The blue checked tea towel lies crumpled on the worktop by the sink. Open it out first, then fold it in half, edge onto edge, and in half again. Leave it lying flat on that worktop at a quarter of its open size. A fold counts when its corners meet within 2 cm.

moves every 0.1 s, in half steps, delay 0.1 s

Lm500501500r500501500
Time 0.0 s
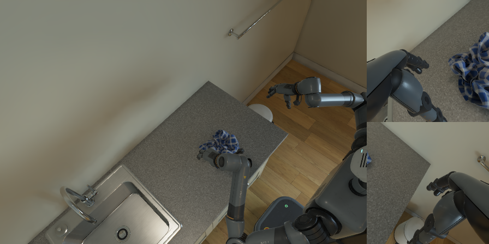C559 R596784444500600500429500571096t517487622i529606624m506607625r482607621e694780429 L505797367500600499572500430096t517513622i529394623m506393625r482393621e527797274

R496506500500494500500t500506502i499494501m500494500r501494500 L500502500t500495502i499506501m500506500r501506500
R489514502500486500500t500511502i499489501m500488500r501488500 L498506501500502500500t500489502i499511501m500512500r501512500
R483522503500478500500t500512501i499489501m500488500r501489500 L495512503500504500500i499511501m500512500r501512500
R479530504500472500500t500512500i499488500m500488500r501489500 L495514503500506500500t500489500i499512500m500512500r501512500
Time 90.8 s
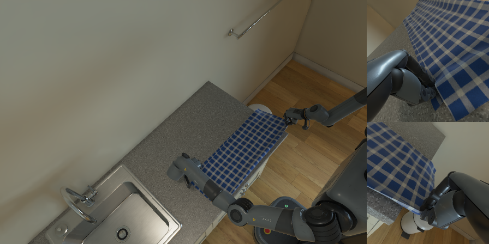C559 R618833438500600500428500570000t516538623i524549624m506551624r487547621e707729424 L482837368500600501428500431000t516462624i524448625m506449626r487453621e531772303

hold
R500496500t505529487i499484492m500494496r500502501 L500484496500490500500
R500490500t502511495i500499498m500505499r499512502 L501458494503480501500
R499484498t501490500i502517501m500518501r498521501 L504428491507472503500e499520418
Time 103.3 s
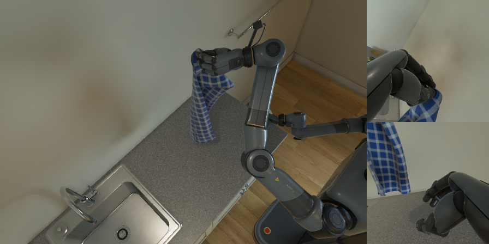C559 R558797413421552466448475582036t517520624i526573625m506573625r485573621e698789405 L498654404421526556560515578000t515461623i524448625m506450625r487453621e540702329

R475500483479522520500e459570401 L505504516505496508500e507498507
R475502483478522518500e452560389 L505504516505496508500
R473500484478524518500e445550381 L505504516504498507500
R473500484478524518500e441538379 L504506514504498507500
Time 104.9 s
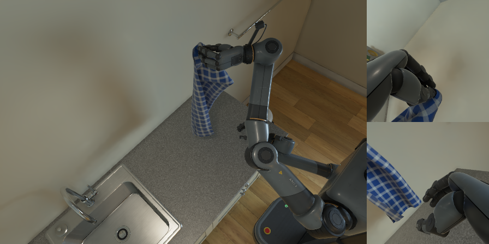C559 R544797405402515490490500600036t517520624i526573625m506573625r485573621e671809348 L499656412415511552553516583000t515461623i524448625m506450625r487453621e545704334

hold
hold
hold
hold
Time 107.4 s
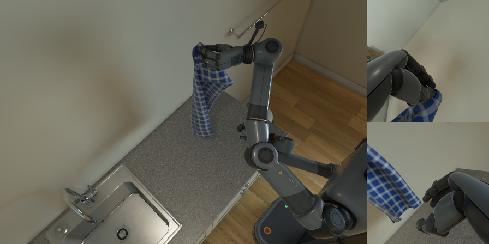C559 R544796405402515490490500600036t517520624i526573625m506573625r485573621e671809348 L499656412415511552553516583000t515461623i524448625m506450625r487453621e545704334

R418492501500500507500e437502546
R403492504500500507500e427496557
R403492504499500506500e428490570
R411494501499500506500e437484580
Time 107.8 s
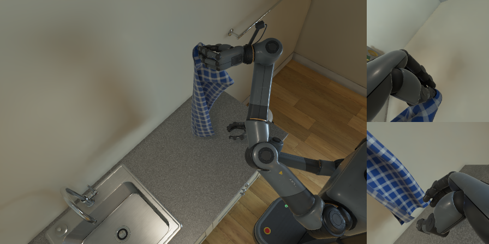C559 R528795405401510490490500599036t517520624i526573625m506573625r485573621e659809357 L499656412415511552553516583000t515461623i524448625m506450625r487453621e545704334

R428494498e446480569
R442496498e454480555
R447500495e458478545
R453500496e461478539
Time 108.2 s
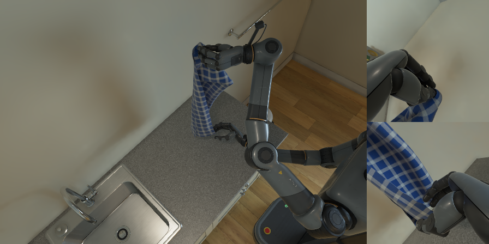C559 R511794404401507490490500599036t517520624i526573625m506573625r485573621e646805371 L499656412415511552553516583000t515461623i524448625m506450625r487453621e545704334

R472498496e476486522
hold
R502500499
hold
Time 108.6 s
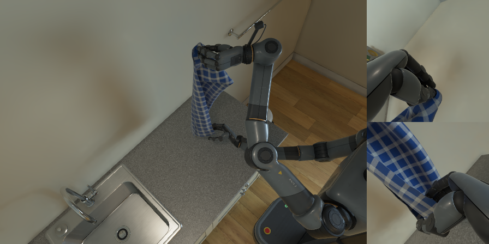C559 R505794404401507490490500600036t517520624i526573625m506573625r485573621e640802376 L499656412415511552553516583000t515461623i524448625m506450625r487453621e545704334

hold
hold
hold
hold
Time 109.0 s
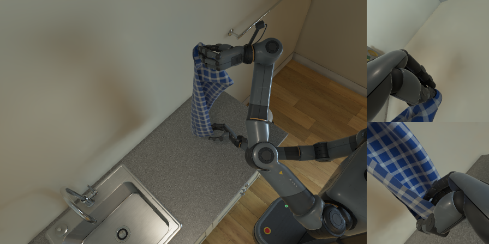C559 R505794404401508490490500600036t517520624i526573625m506573625r485573621e641802376 L500656412415511552553516583000t515461623i524448625m506450625r487453621e545704334

hold
hold
hold
hold
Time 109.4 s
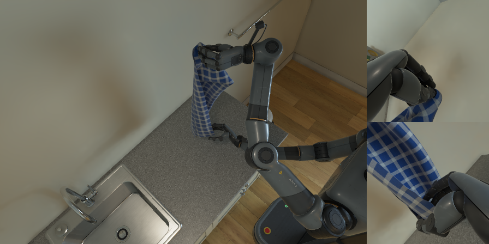C559 R505794404401508490490500600036t517520624i526573625m506573625r485573621e641802376 L500656412415511552553516583000t515461623i524448625m506450625r487453621e545704334

Rt500503500i500497500m500497500r500497500
Rt500505500i499494500m500495500r500495500
Rt500505500m500495500
Rt500505500i499494500m500495500r500495500
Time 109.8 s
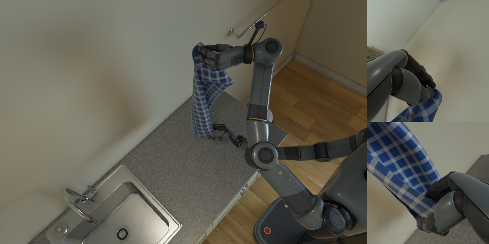C559 R505794404401508490490500600029t517524624i526569625m506569625r485570621e641802376 L499656412415511552553516583000t515461623i524448625m506450625r487453621e545704334

Rt500504500i499494500m500495500r500495500
Rt500504500i499494500m500495500r500495500
Rt500504500i499494500m500494500r500495500
Rt500505500i499494500m500494500r500495500
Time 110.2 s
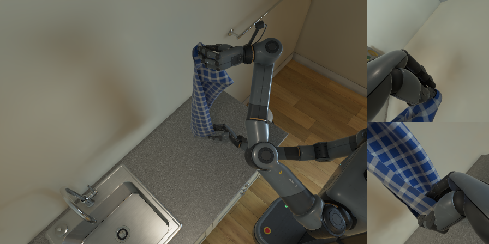C559 R505794404401508490490500600017t517529624i525562625m506563625r486564621e641802376 L499656412415511552553516583000t515461623i524448625m506450625r487453621e545704334

Rt500505500i499494500m500494500r500495500
Rt500505500i499493500m500494500r500495500
Rt500505500i499493500m500494500r500495500
Rt500505500i499493499m500494500r500495500
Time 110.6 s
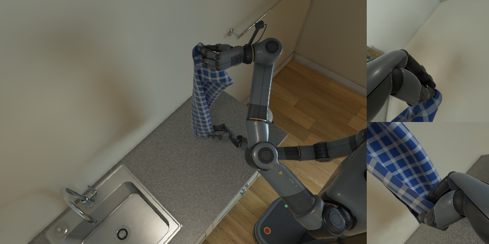C559 R505794404401508490490500600004t517535624i524554626m506556625r486558621e641802376 L499656412415511552553516583000t515461623i524448625m506450625r487453621e545704334

Rt500505500i499494499m500494500r500495500
Rt500506499m500494499r500495500
Rt500504499i500497499m500498499r501494500
Rt502518494i499490496m500494497
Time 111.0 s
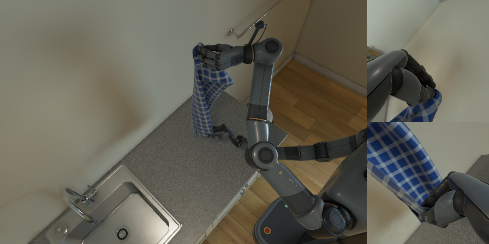C559 R505794404401508490490500600000t517535625i524551625m506550626r487551621e641802376 L499656412415511552553516583000t515461623i524448625m506450625r487453621e545704334

Rt503530488i499483493m500491495
Rt505538482i498479490m500488494
hold
Ri498479489m500488493
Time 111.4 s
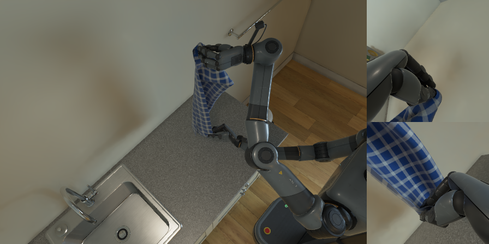C559 R505794404401508490490500600000t516537625i524549625m506550626r487548621e641802376 L499656412415511552553516583000t515461623i524448625m506450625r487453621e545704334

hold
hold
hold
hold
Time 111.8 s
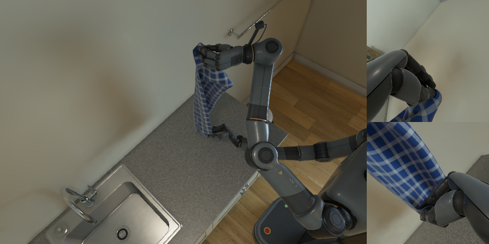C559 R505794404401508490490500600000t515537624i524550625m506550625r487548621e641802376 L499656412415511552553516583000t515461623i524448625m506450625r487453621e545704334

hold
hold
hold
hold
hold
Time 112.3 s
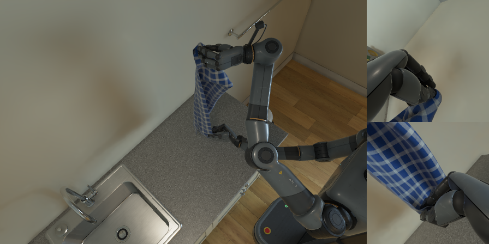C559 R505794404401508490490500600000t515537624i524550625m506550625r487548621e641802376 L499656412415511552553516583000t515461623i524448625m506450625r487453621e545704334

hold
hold
hold
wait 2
R523488514507500496500e521504522 L479502485500498496500
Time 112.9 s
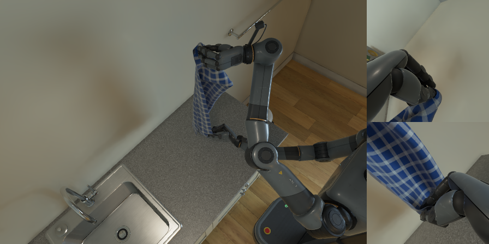C559 R505794404401508490490500600000t515537624i524550625m506550625r487548621e641802376 L499656412415511552553516583000t515461623i524448625m506450625r487453621e545704334

R547476527514502492500e543508535 L455508469499498491500
R568468538519502486500e559510534 L436512458498496485500
R578460546523502483500e567508539 L424514450496496482500
R579452552526502481500e565502547 L417516446496496482500
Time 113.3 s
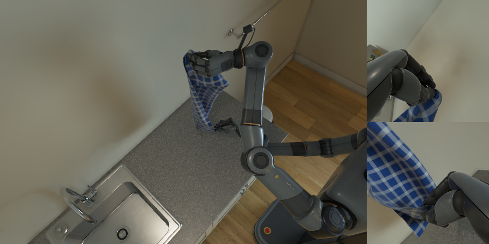C559 R516788411402516492491490599000t515537624i524550625m506550625r487548621e649804382 L489658405416519550553512584000t515461623i524448625m506450625r487453621e541705331

R572448554525502480500e555494551 L414520450496496482500
R550448554524496478500 L424520458495500484500
R532450551526490477500 L434524466495506489500
R517448550525486475500 L441524473495510492500
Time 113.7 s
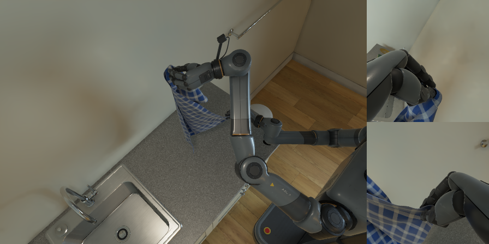C559 R529778423405532495486473595000t515538624i524550625m506550626r487548621e660802394 L472663395418531549554509584000t515461623i524448625m506450625r487453621e535706324

R510448550522484475500 L445524476496510493500
R504446552522484475500e515412599 L447524476496510493500
R501448551522484475500 L449526478496510493500
R498446550522484475500t507536482 L449526478496510493500
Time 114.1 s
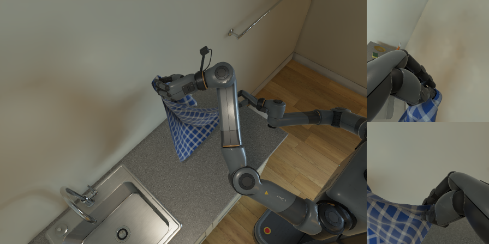C559 R531767435414550492469461587000t515538624i524550625m506550625r487548621e664787415 L460669390424537554561508579000t515461623i524448625m506450625r487453621e529710317

R497446552523484472500 L449528478496510493500e483512468
R497444552523484472500 L447528479495510496500e484510467
R497444552522484475500 L448532481495512496500
R492444552522484475500 L450532484496512493500
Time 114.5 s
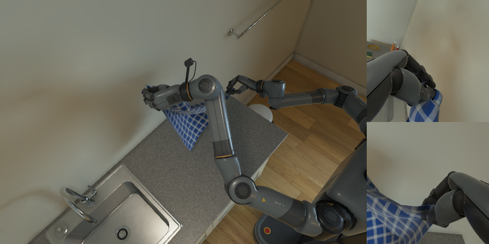C559 R531756446426567492451455574000t515538624i524550625m506551625r487548621e665764430 L449676385430542558567509574000t515461623i524448625m506449625r487453621e526713310

R488442552522486475500 L450534488496510493500
R484436554523496481500 L449542494497510499500
R479430560528504488500 L446550496499510506500
R470428561528510492500e454448498 L446554501501510509500
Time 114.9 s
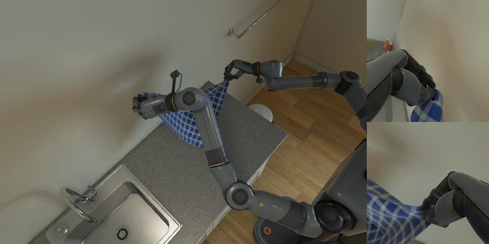C559 R528742458438578500439451563000t514539624i524550625m506551625r487548621e661745435 L438684383436545562573509568000t515461623i524448625m506449626r487453621e523717306

R465424562530514495500 L447560505503510512500
R463426561530516495500 L449564508503510512500
R460426560530516495500 L451566512501510513500
R457424560529514498500 L453564515501510513500
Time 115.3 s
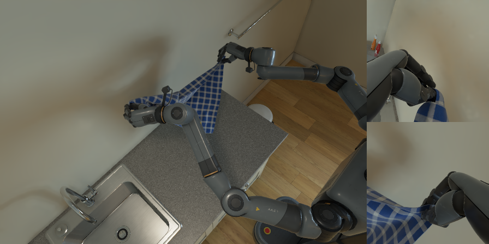C559 R520726473443579523442441557000t514539624i524550625m506551626r487548621e649734434 L426697384438540568577515562000t515461623i524448625m506449626r487453621e521724303

R460430558528514499500 L455560514503510512500
R467444546525512499500 L464550511502508511500
R476458534518510498500 L474538507501506506500
R487478517510506501500 L488516503
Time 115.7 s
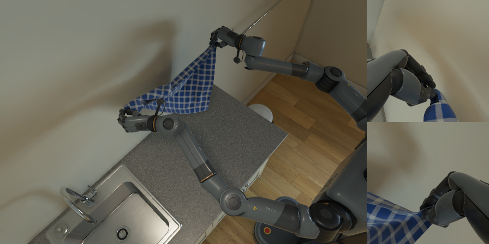C559 R513713485447574542445432550000t514539624i524550625m506551626r487548621e634726428 L417710387439534572579521557000t515461623i524448625m506449626r487453621e521731303

L500502500501500502500
hold
hold
hold
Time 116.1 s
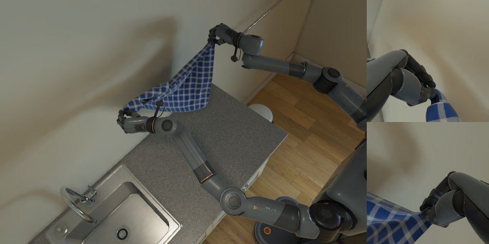C559 R512711486448572545447431549000t514539624i524550625m506551626r487548621e630725425 L416711388440533572580522557000t515461623i524448625m506449626r487453621e521733304

hold
L496500498
R500500500
hold
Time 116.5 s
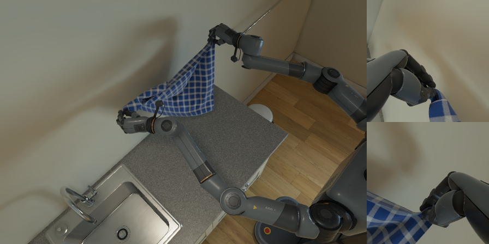C559 R511711486448572546447431549000t514539624i524550625m506551626r487548621e630725426 L416711387439533572580521557000t515461623i524448625m506449626r487453621e521733304

hold
hold
hold
hold
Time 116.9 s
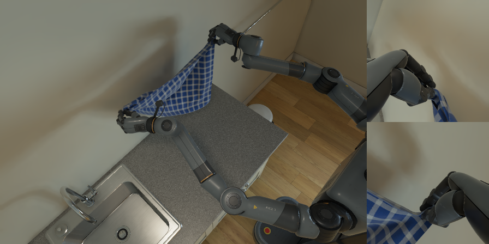C559 R512711486448572546447431549000t514539624i524550625m506551626r487548621e630725425 L416711388439533572580521557000t515461623i524448625m506449626r487453621e521733304

hold
hold
hold
hold
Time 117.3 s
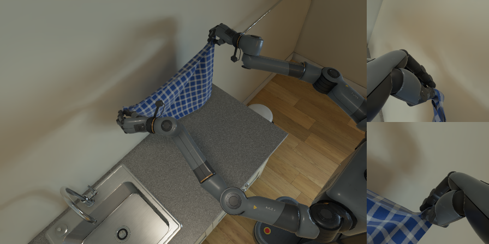C559 R511711486448572546447431549000t514539624i524550625m506551626r487548621e630725425 L416711388439533572580521557000t515461623i524448625m506449626r487453621e521733304

hold
hold
hold
hold
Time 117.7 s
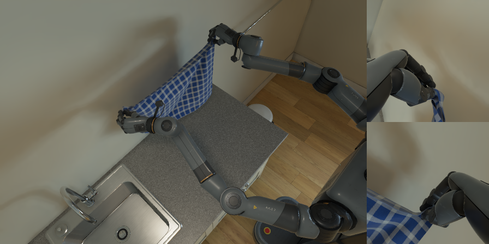C559 R511711486448572546447431549000t514539624i524550625m506551626r487548621e630725425 L416711388439533572580521557000t515461623i524448625m506449626r487453621e521733304

hold
hold
hold
hold
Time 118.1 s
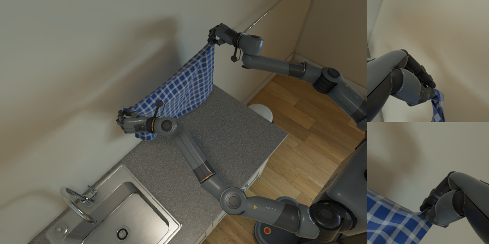C559 R511711486448572546447431549000t514539624i524550625m506551626r487548621e630725425 L416711388439533572580521557000t515461623i524448625m506449626r487453621e521733304

hold
hold
hold
hold
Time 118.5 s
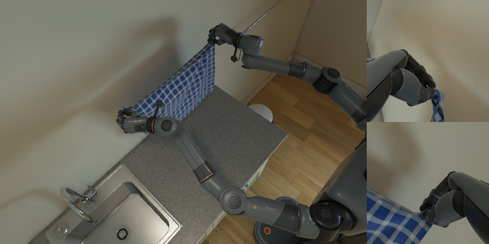C559 R511711486448572546447431549000t514539624i524550625m506551626r487548621e630725425 L416711388439533572580521557000t515461623i524448625m506449626r487453621e521733304

hold
hold
hold
hold
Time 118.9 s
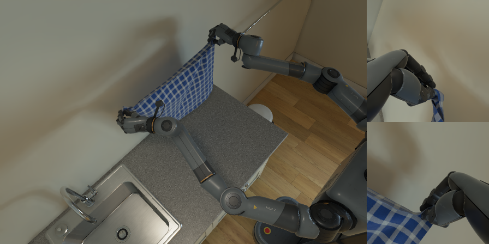C559 R511711486448572546447431549000t514539624i524550625m506551626r487548621e630725425 L416711388439533572580521557000t515461623i524448625m506449626r487453621e521733304

hold
hold
hold
hold
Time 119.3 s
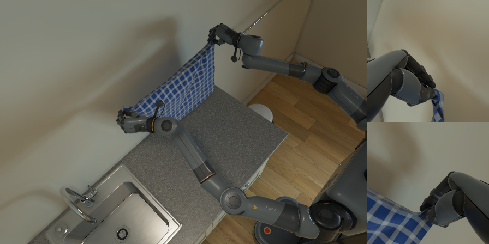C559 R511711486448572546447431549000t514539624i524550625m506551626r487548621e630725425 L416711388439533572580521557000t515461623i524448625m506449626r487453621e521733304

hold
hold
hold
hold
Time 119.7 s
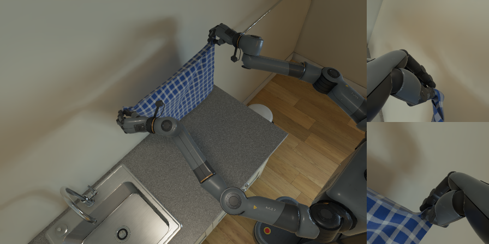C559 R511711486448572546447431549000t514539624i524550625m506551626r487548621e630725425 L416711388439533572580521557000t515461623i524448625m506449626r487453621e521733304

hold
hold
hold
hold
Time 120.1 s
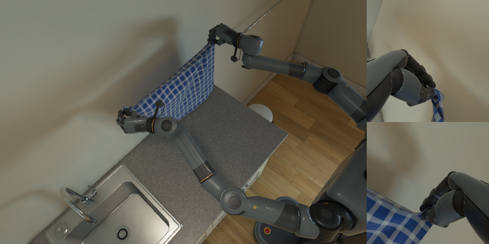C559 R511711486448572546447431549000t514539624i524550625m506551626r487548621e630725425 L416711388439533572580521557000t515461623i524448625m506449626r487453621e521733304

hold
hold
hold
hold
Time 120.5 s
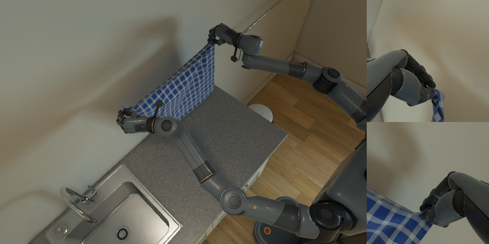C559 R511711486448572546447431549000t514539624i524550625m506551626r487548621e630725425 L416711388439533572580521557000t515461623i524448625m506449626r487453621e521733304

hold
hold
hold
hold
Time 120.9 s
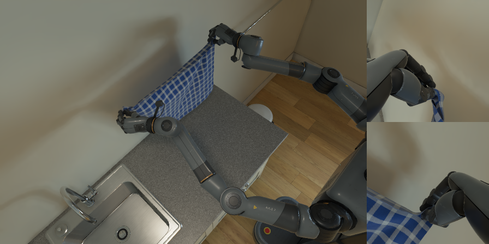C559 R511711486448572546447431549000t514539624i524550625m506551626r487548621e630725425 L416711388439533572580521557000t515461623i524448625m506449626r487453621e521733304

hold
hold
hold
hold
R500516500498500497500e500498500 L500528500498500497500e499502494
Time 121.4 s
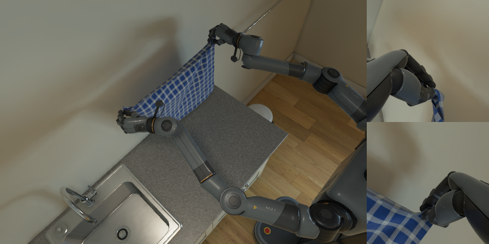C559 R511711486448572546447431549000t514539624i524550625m506551626r487548621e630725425 L416711388439533572580521557000t515461623i524448625m506449626r487453621e521733304

R498534501496500493500 L498558501495498492500
R498548504493500493500 L494584501493496485500
R495556503492502491500 L495598503492494484500
R498562504491502489500 L497608502492494484500
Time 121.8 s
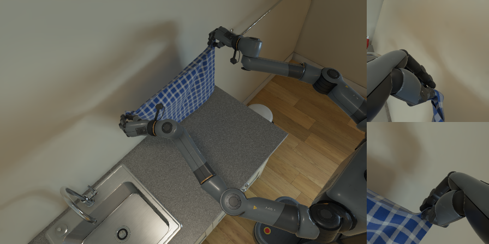C559 R511717486450575543444434550000t514539624i524550625m506551626r487548621e630726425 L415722388441539570580518557000t515461623i524448625m506449626r487453621e521735304

R502558499493500488500 L502600499491494482500e503524505
R513550490494500490500 L510574489486490478500
R521544480494500494500 L520546483481488474500
R528538473495500496500 L529530479479486473500
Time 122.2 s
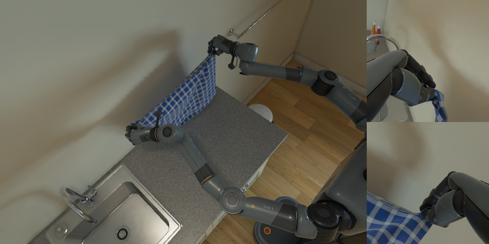C559 R512730486457581539440442555000t514539624i524550625m506551626r487548621e630730426 L415743387443552564578511561000t515461623i524448625m506449626r487453621e521740306

R534536472494500494500 L535526473477486474500
R545538458492500491500e553510524 L543526459477490474500
R555542445490500487500e563506525 L551528445478496476500
R563544435489500486500e565510521 L559528432479498478500
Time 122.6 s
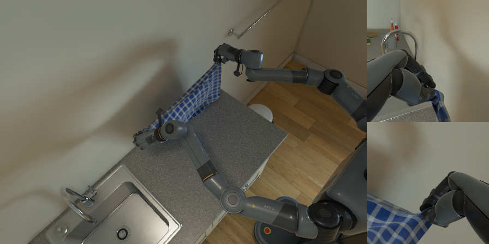C559 R519739479461585536437447557000t514539624i524550625m506551626r487548621e640734431 L423751381450571549574506567000t515461623i524448625m506449626r487453621e521740304

R569544429486500485500e563508517 L566528428479500478500e487502426
R570548431486500485500e561504514 L567532430479500478500
R566556435488502484500 L564540436480500479500
R560568441490502485500 L558550442482500483500
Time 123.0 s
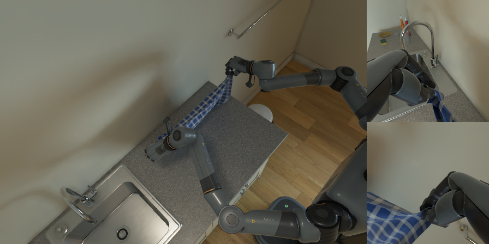C559 R534749464469591528433458561000t514539624i524550625m506551626r487548621e654736435 L438758366462585537575504566000t515461623i524448625m506449626r487453621e519741289

R555576445493502488500 L552560444486500485500
R552578447494504490500 L549566446488500489500
R552580447495504489500 L549566446488500489500
R553578448495504489500e532518499 L552566447490500487500e509506447
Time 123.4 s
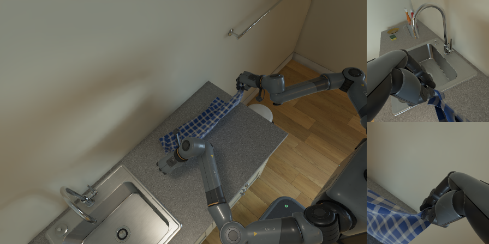C559 R546765452478594524431467565000t514539624i524550625m506551626r487548621e664741436 L450771354472592527575504566000t515461623i524448625m506449626r487453621e520745276

R553580448495504489500e531518497 L553568448490500487500e511502446
R551580449495504489500e526522496 L551568449488500489500
R551580449495502489500e525526494 L548568449488500489500
R551582449495502489500e524530492 L550570448490500487500
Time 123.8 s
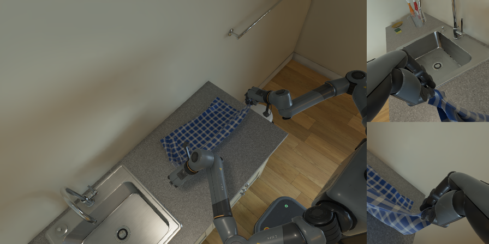C559 R558782441485596522431474567000t514539624i524550625m506551626r487548621e671746435 L462786342480596520575503566000t515461623i524448625m506449626r487453621e522746264

R550580448496504490500e519528493 L551568449490500487500
R552580447496504490500 L551566449488500489500
R551578449496504490500 L551566449488500489500
R551580449495504489500 L551568449488500489500
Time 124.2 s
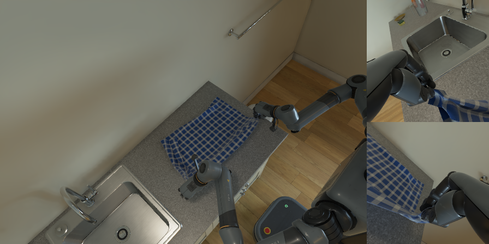C559 R570800429493598520431481569000t514539624i524550625m506551626r487548621e676752434 L473801331488599512576501565000t515461623i524448625m506449626r487453621e525747255

R550580448495504489500 L549568450488500489500
R550580448496504490500e511532488 L549570450488500489500
R549574450497504492500 L548564452491500489500
R544562456506504501500 L544554456493500493500
